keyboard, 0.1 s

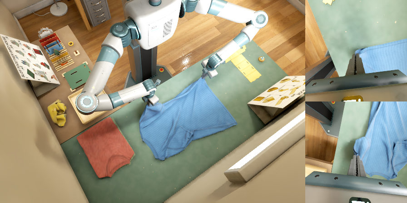R -12 1290 475, 0 100 0, 66 0 -75, 2. L 395 1383 726, -4 100 8, 46 9 -88, 3. Base. Camera 1452, 1 94 35, 100 -1 0

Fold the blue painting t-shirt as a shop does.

R> d1 r7 s7 e1 x2 L> d3 r3 s3 k1 q1 l1 x1
